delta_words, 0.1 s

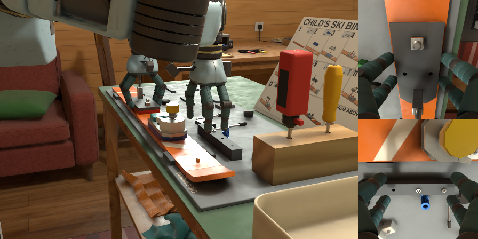R 59 255 813, 0 100 0, -34 0 94, 85, tips 18 -50 131, 19 51 131, -19 50 131, -19 -50 131. L -102 280 1060, 0 100 1, -95 0 -32, 60, tips 19 37 131, 19 -39 131, -19 -39 131, -19 38 131. Base. Camera 1140, 0 30 95, 100 0 0

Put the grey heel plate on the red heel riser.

R down 5 close 19t500513489i500488491m500487490r500513490 L up 16 open 14t500507500i500495500m500494500r500506500 B500500500
